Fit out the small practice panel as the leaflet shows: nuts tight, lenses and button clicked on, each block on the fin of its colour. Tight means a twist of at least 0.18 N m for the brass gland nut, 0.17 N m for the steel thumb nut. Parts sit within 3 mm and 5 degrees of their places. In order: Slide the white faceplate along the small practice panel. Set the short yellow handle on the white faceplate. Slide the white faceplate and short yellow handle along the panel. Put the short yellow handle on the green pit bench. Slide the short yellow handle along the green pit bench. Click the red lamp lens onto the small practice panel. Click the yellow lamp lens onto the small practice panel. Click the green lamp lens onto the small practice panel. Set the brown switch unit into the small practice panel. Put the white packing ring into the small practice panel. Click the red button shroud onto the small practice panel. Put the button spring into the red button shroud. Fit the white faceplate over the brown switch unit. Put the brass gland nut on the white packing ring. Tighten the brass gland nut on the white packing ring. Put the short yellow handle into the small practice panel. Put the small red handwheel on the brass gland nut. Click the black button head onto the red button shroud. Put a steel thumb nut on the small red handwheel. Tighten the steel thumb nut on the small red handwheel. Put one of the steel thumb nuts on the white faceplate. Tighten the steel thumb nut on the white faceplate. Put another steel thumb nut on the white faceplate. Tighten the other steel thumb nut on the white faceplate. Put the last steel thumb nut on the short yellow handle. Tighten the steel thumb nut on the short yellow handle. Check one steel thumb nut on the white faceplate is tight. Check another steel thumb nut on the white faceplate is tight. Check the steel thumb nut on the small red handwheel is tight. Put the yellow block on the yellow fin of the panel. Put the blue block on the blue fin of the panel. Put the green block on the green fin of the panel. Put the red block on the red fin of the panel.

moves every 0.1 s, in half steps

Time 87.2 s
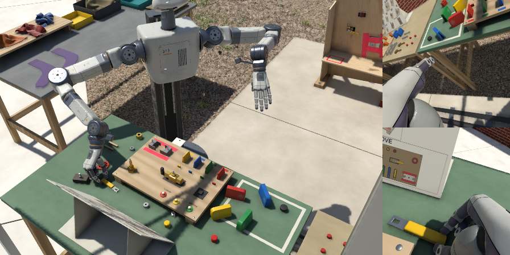C541 R394789500532591475439500420007t515530624i516559626m506544574r490540566l479539559e340718591 L571751589500600499499501600096t517530615i527357597m504346602r482355597l462377585e603714689

R531504469500482500500t502517494i503483493l501500497e514518479
R539504463500478500500m500500497r500500497e519528475
R541504461500476500500m500500497r500500497l501501498e520534477
R542502463500476500500t502514496i503485495m500500497l501501498
R543502460500476500500t502516495i503484494m500500497r500500497l500500498
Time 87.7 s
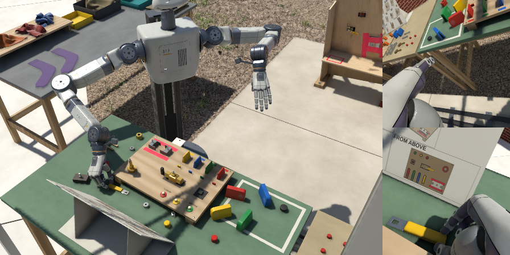C541 R403789492537591482456500410006t516531624i516558625m506544569r490540561l479540555e345725586 L571751589500600499499501600096t517530615i527357597m504346602r482355597l462377585e603714689

R543500457500476500500m500500497r500500497l500500498
R542500456500476500500t502514497i502486495m500500497l500500498
R540500457500476500500t501512497i501488496m500500497r500501498l500501498
R538500461499478498500t501507499i500493498m500500497r500501498l500501498
R531500469497482500500
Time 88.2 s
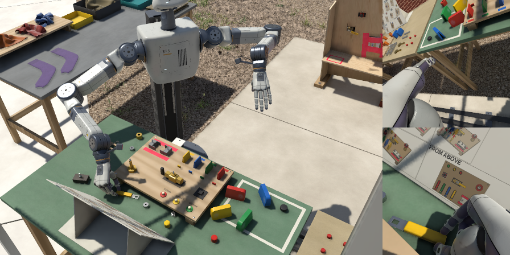C541 R413789482540591490475500403007t516530624i516558626m506544564r491541557l479541552e352732578 L571751589500600500499500600096t517530615i527357597m504346602r482355597l462377585e603714689

R523502477498488501500m500501499r499501499l500501499
R512502486500494500500t502508498r499502500
R505502494500498500500
Rt502510497i502491497r500501499
Rt501508498i501493498r500501499
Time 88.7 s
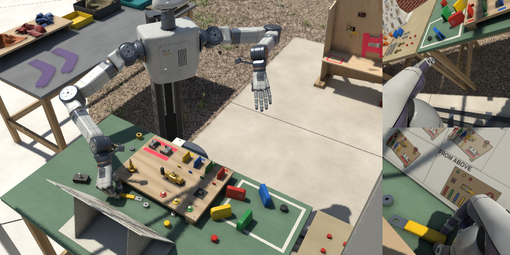C541 R415789479540591491479500402007t517530624i516558626m507545564r490543556l478542551e355733576 L571751589500600499499501600096t517530615i527357597m504346602r482355597l462377585e603714689

hold
hold
R504502502500498500500
R511502504500496500500
R523502510500496500500
R532504513500494500500i501491497
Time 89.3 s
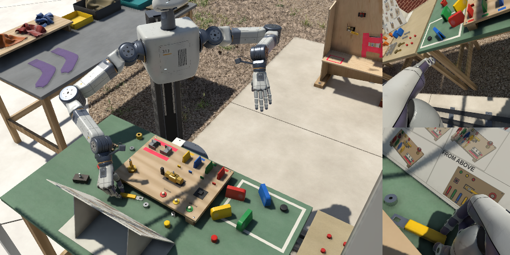C541 R417789480540591492481500402007t517530624i516559626m507545564r490543556l478542551e355734576 L571751589500600500499500600096t517530615i527357597m504346602r482355597l462377585e603714689

R534504505502486499500t501510497i502489496
R532504493502474499500t501512497i502488496m500500499
R532502483500470500500t501514496i502487495
R533502480500470500500t501512497i502489496
R534502482500472500500t501514496i502487495
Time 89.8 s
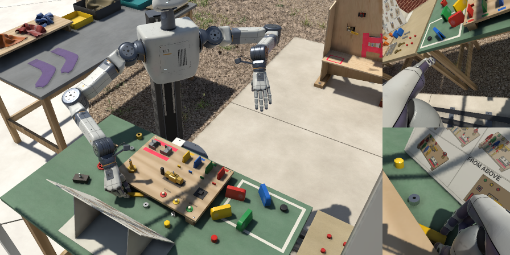C541 R425789479541591500500500400007t517530624i516558625m507545563r490543556l478542551e360735572 L571751589500600500499500600096t517530615i527357597m504346602r482355597l462377585e603714689

R532502483500472500500t501512496i502489496
R532502483500474500500t501510497i502491497
R531502481500474500500t501512496i502489496
R529500483500476500500t501508498i501494498
R529500485499478498500t501509498i501493498
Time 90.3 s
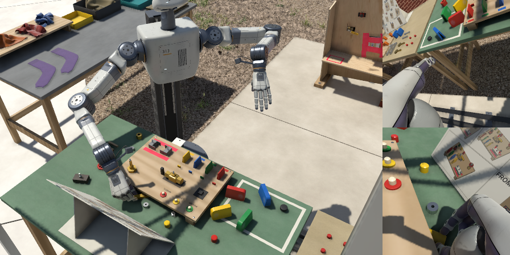C541 R433789475540591510523500403007t517530624i516558625m507545563r490543556l478542551e368738566 L571751589500600500499500600096t517530615i527357597m504346602r482355597l462377585e603714689

R522500489499484498500t501508498
R516500491500490500500m500500501
R511500492t501509498
R512500493t501508498
R513500490498504501500
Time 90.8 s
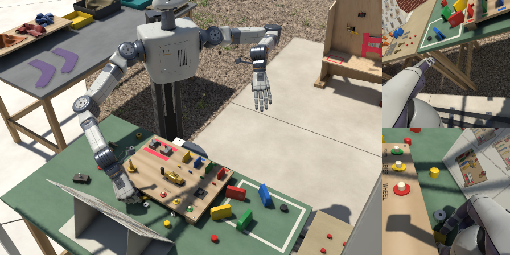C541 R437789473539591513531500405007t517530624i516558626m507545564r490543556l478542551e373739563 L571751589500600500499500600096t517530615i527357597m504346602r482355597l462377585e603714689

R518500487498510501500
R516500485500520500500e507494492
R515500486500528500500e502492496
R509502488500534500500e499494498
R507502490500534500500
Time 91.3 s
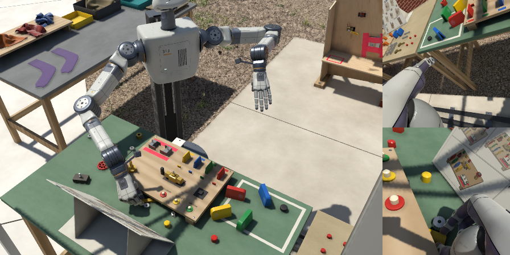C541 R441789470540591505513500401007t516530624i516558626m507545564r490543556l478542551e375738561 L571751589500600500499500600096t517530615i527357597m504346602r482355597l462377585e603714689

R507502490500534500500
R508502487500532500500t501509498i501491497
R504502479500522500500t501511497i501489496m500500499
R499502476500510500500t502513497i502488496
R497502472t501511497i501490496
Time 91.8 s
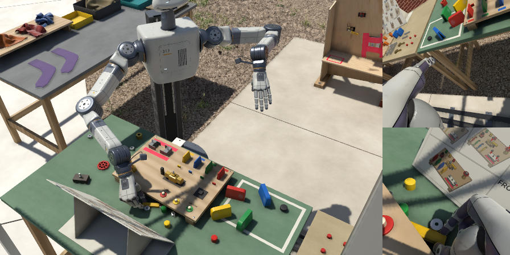C541 R442789465541591497492500400007t517530624i516558625m507545563r490543556l478542551e378739560 L571751589500600500499500600096t517530615i527357597m504346602r482355597l462377585e603714689

R496502475t501508498i500493498
R497502480
R498502487i501494498m500500501
R492502493t501510497i501492497
R485502496t501512497i501490497
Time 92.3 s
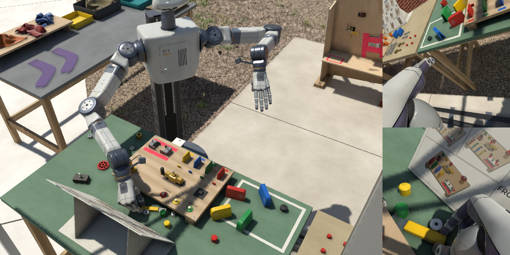C541 R441789461541591497492500400007t517530624i516558625m507545563r490543556l478542551e381738558 L571751589500600499499501600096t517530615i527357597m504346602r482355597l462377585e603714689

R476502498t501510498i501492498m500500499
R472502499t501508498i501493498
R476504498t501509498i501491497
R483504498t501511497i502489496
R492502499t501513496i502488495
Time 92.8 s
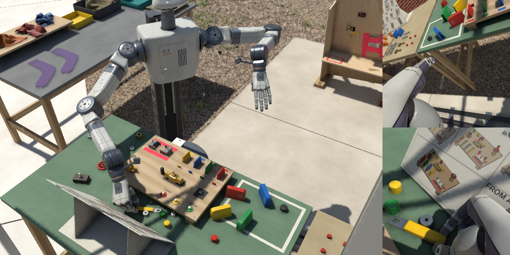C541 R436789461541591497492500400007t517530624i516558625m507545562r490543556l478542551e378738559 L571751589500600499499501600096t517530615i527357597m504346602r482355597l462377585e603714689

Rt501515496i502487495
Rt501517495i503486494
Rt500511497i501490497
R500502500t500513496i501489496
R500502500t499507498i500493498
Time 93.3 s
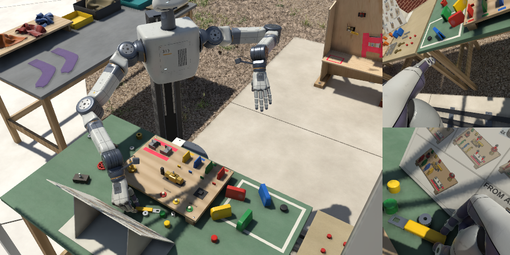C541 R435789461541591497492500400007t517530624i516558625m507545562r490543556l478542551e378738560 L571751589500600500499501600096t517530615i527357597m504346602r482355597l462377585e603714689

R498502501t500510498i501491497
R490502507t501512497i502489496
R482502516t501514496i502487495
R467502530500502500500t501515495i503485494
R456500541t501517495i503484494
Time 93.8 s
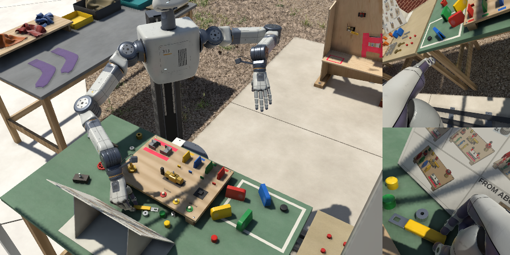C541 R432789464541591496491500400006t517530624i516558625m507545562r490543556l478542551e374738562 L571751589500600499499501600096t517530615i527357597m504346602r482355597l462377585e603714689

R445500547500504500500e433482538
R443500548500504500500
R445502547500504500500t500514496i502486495
R448502547502504499500t500508498i501491497
R447502546502504499500t499507498
